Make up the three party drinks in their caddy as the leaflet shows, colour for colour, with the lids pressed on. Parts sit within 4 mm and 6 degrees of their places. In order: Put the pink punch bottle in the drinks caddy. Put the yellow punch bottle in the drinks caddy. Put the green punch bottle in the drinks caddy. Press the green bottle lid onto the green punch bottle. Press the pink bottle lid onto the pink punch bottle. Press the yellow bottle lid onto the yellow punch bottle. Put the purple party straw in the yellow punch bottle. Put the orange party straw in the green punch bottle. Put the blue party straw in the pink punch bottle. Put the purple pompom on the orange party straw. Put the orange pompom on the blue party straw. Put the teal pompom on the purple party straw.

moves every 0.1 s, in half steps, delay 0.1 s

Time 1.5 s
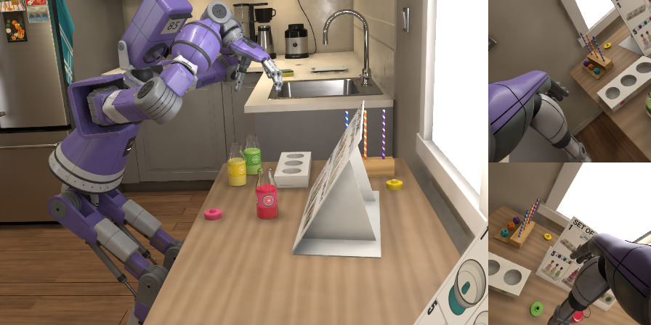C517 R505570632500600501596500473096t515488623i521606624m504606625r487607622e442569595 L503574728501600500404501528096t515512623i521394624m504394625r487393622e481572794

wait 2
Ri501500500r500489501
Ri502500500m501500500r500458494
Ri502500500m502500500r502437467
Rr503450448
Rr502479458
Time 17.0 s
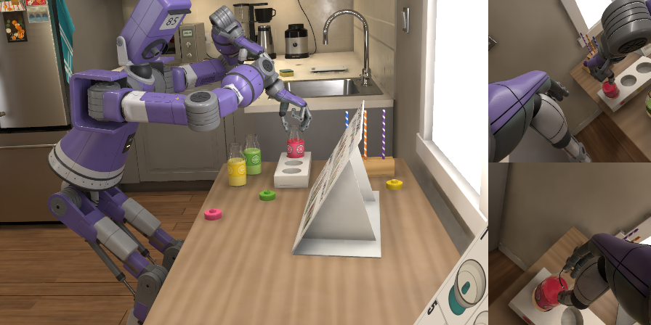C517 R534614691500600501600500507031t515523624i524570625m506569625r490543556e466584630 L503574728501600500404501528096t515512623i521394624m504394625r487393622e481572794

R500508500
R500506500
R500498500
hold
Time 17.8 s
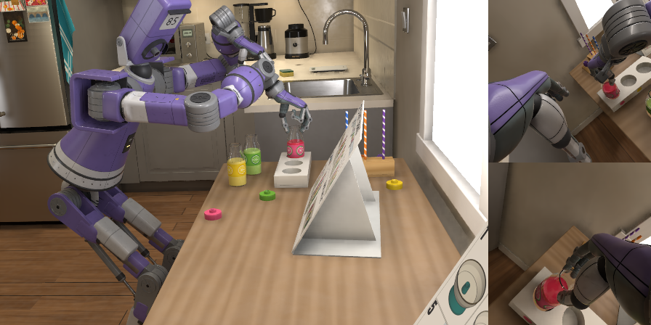C517 R534615691500600501600500507031t515523624i524569625m506569625r490543556e466584630 L503574728501600500404501528096t515512623i521394624m504394625r487393622e481572794

R500500500t503522494i498488497m500491497
Rt500509498i500495499m500496499
Rt499500500i501500500m500501500
Rt499499500i500501500m500501500
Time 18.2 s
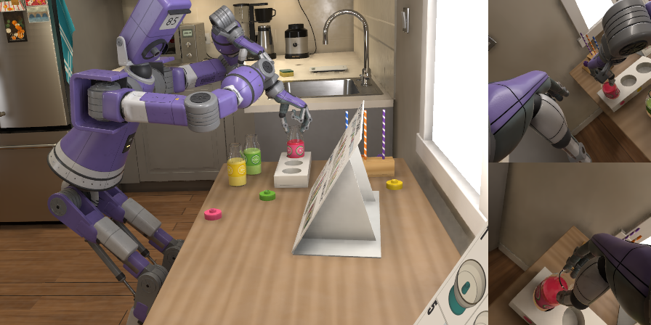C517 R534615691500600501600500507032t516523624i524570625m506569625r490543556e466584630 L503574728501600500404501528096t515512623i521394624m504394625r487393622e481572794

Rt499499500i500502500m500502500
Rt499498500i500502500m500502500
Rt499496500i500504500m500505500
Rt499491500i500509500m500510500r500498505
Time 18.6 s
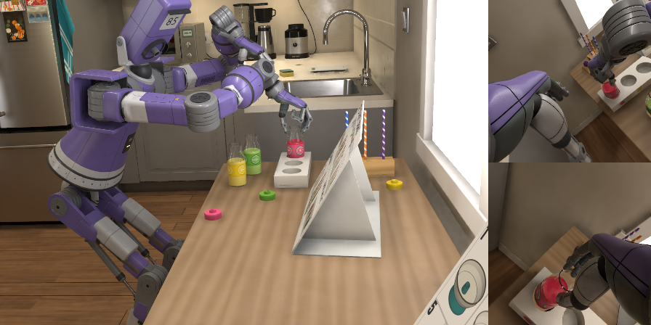C517 R534614691500600501600500507037t515520625i524573626m506572625r490543556e466584630 L503574728501600500404501528096t515512623i521394624m504394625r487393622e481572794

Rt500488500i500512500m500513500r500499505
Rt500491500r500500506
Rr500499505
Rt500499500i499501500r500499505
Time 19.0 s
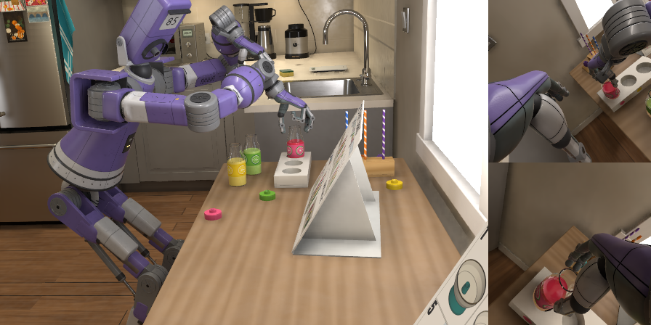C517 R534615691500600501600500507061t515509625i524585626m506585625r490542562e466584630 L503574728501600500404501528096t515512623i521394624m504394625r487393622e481572794

Rr500499503
hold
hold
R500494500e504504500
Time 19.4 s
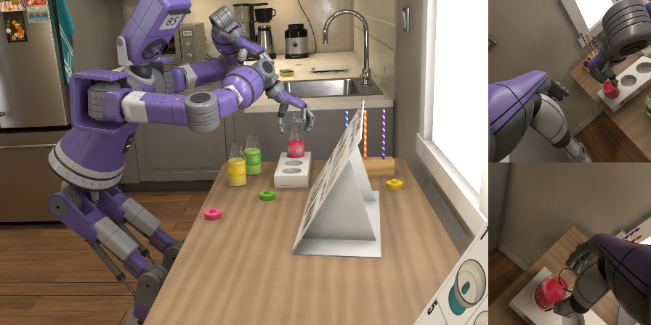C517 R534615691500600501600500507062t515508625i523585626m506585625r490540566e466584630 L503574728501600500404501528096t515512623i521394624m504394625r487393622e481572794

R500486500 Le500498500
R498472501
R500454500
R495454498
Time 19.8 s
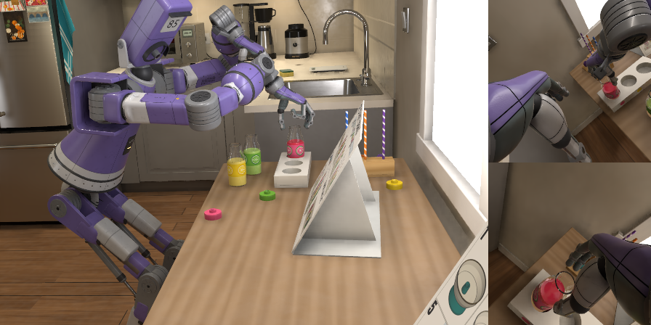C517 R534610691500600501600500507062t515508625i523585626m506585625r490540566e466583630 L503573728501600500404501528096t515512623i521394624m504394625r487393622e481572794

R489454494
R477464485
R465474475
R455488468
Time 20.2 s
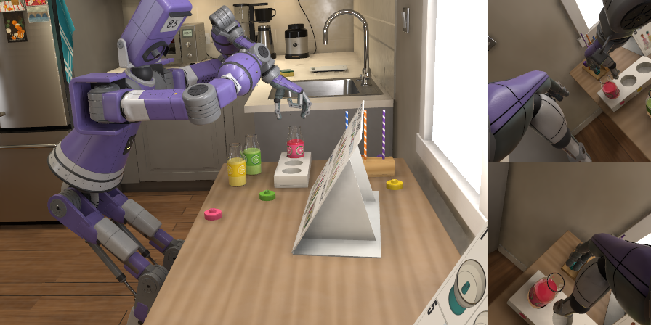C517 R529601688500600501600500507062t515508625i523585626m506585625r490540566e465578627 L503574728501600500404501528096t515512623i521394624m504394625r487393622e481572794

R452498465
R447504463
R449502462
R448500460e474514455
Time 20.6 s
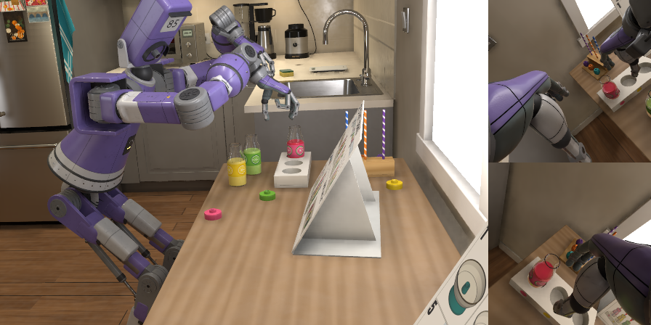C517 R520601682500600501600500507062t515508625i523585626m506585625r490540566e462579619 L503574728501600500404501528096t515512623i521394624m504394625r487393622e481572794

R447500458
R447502458
R447502458
R447502458
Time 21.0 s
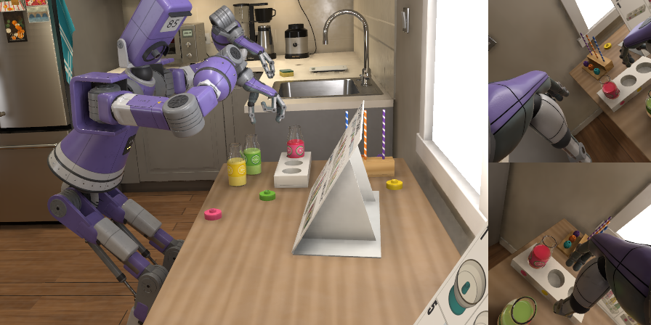C517 R508601672500600501600499507062t515508625i523585626m506585625r490540566e454582606 L503574728501600500404501528096t515512623i521394624m504394625r487393622e481572794

R446502457
R448500460
R444500462
R447502463
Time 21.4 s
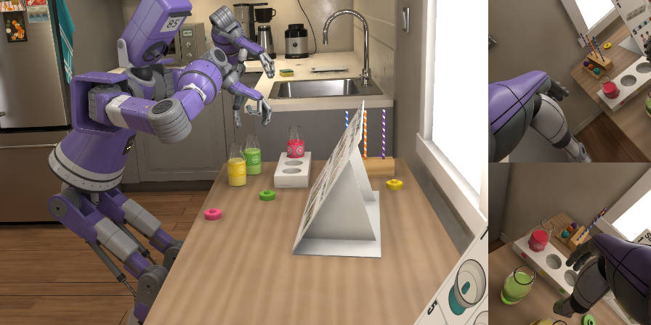C517 R498601665500600501600499507062t515508625i523585626m506585625r490540566e447583599 L503574728501600500404501528096t515512623i521394624m504394625r487393622e481572794

R449504462
R455508466
R466516473
R480528482
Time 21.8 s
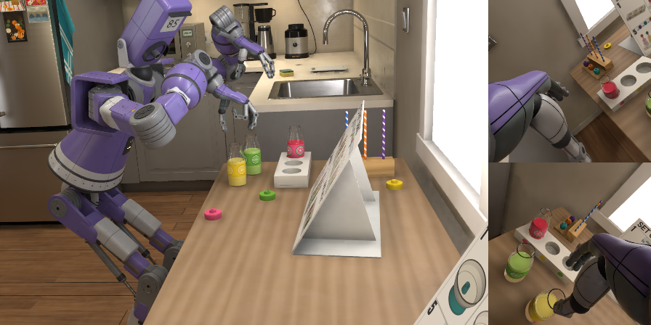C517 R487603657500600501600500507062t515508625i523585626m506585625r490540566e436584590 L503574728501600500404501528096t515512623i521394624m504394625r487393622e481572794

R492534490
R499530496
R502522499
hold
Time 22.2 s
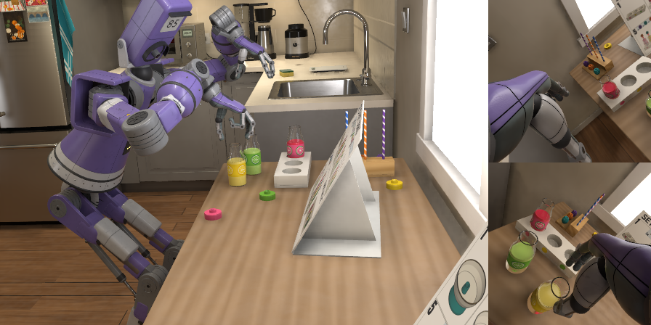C517 R486609655500600501600500507062t515508625i523585626m506585625r490540566e433588588 L503574728501600500404501528096t515512623i521394624m504394625r487393622e481572794

R500504500
hold
R500500500
hold
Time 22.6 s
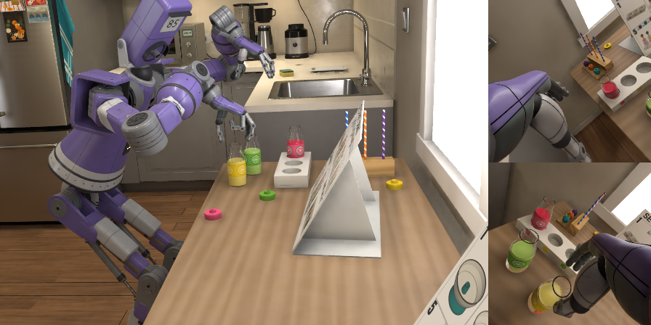C517 R486610655500600501600500507062t515508625i523585626m506585625r490540566e433588588 L503574728501600500404501528096t515512623i521394624m504394625r487393622e481572794

R500502500
R500504500
R500510500
R500514500
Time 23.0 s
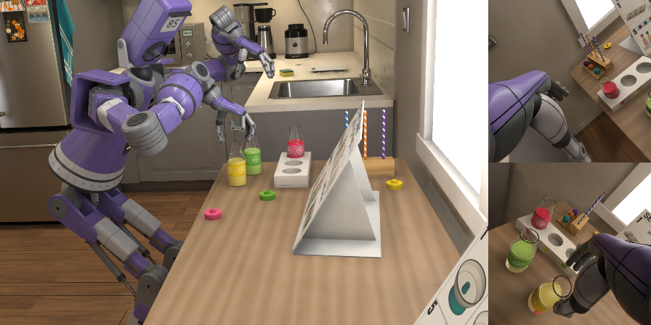C517 R486611655500600501600500507062t515508625i523585626m506585625r490540566e432588588 L503574728501600500404501528096t515512623i521394624m504394625r487393622e481572794

R499518498
R499518498
R499518498
R502516499
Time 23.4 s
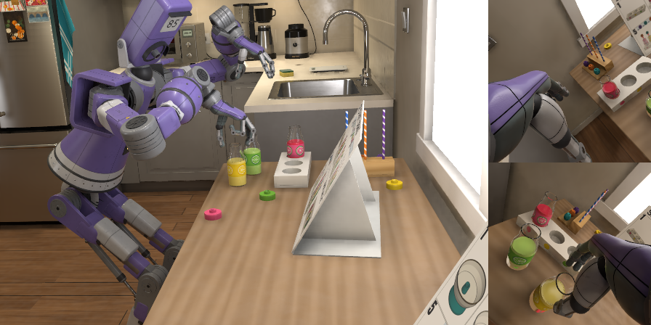C517 R486614655500600501600500507062t515508625i523585626m506585625r490540566e431590588 L503574728501600500404501528096t515512623i521394624m504394625r487393622e481572794

R502512499
R500508500
hold
hold
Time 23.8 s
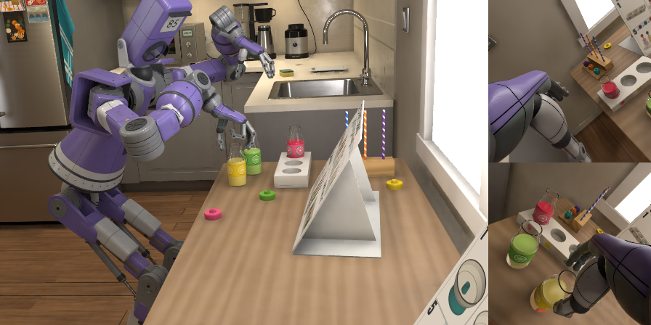C517 R486616655500600501600500507062t515508625i523585626m506585625r490540566e431591588 L503574728501600500404501528096t515512623i521394624m504394625r487393622e481572794

hold
Rt500504500i500496500m500495500
hold
Rt500504500i500496500m500495500
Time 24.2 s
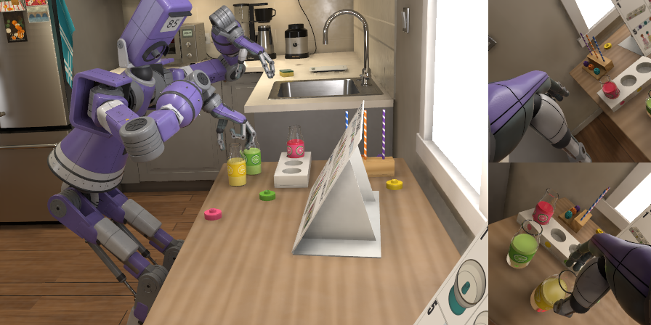C517 R486616655500600501600500507058t515510625i523583626m506583625r490540566e431591588 L503574728501600500404501528096t515512623i521394624m504394625r487393622e481572794

Rt500504500i500495500m500495500
Rt500504500i500495500m500495500
Rt500504500i500495500m500495500
Rt500504500i500495500m500495500
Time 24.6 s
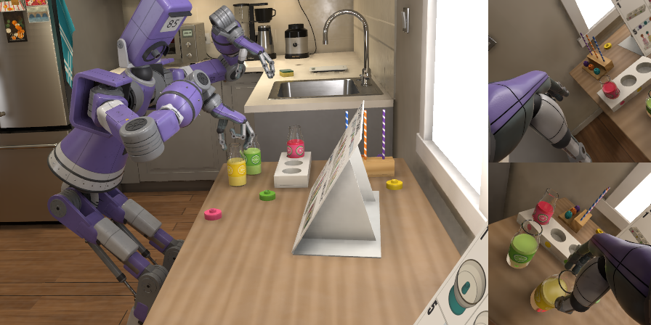C517 R486616655500600501600500507047t515515625i523577626m506576625r490540566e431591588 L503574728501600500404501528096t515512623i521394624m504394625r487393622e481572794

Rt500504500i500494500m500495500
Rt500504500i500494500m500495500
Rt500505500i500494500m500495500
Rt500505500i500497500m500495500
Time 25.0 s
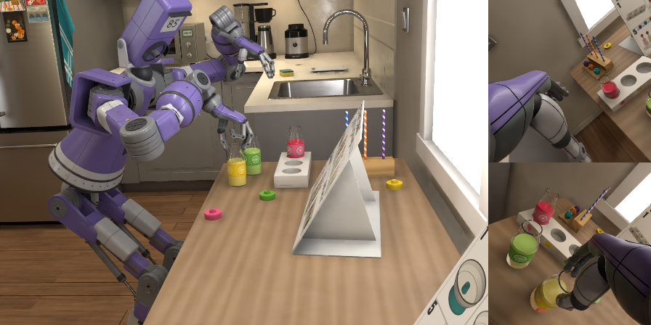C517 R486616655500600501600500507035t515520625i523570626m506570625r490540566e431591588 L503574728501600500404501528096t515512623i521394624m504394625r487393622e481572794

Rt500501500i500500499m500495500
Rt500509498i500494498m500496498
Rt501519496i499490498m500493497r500500497
Rt501520495i499490498m500493497
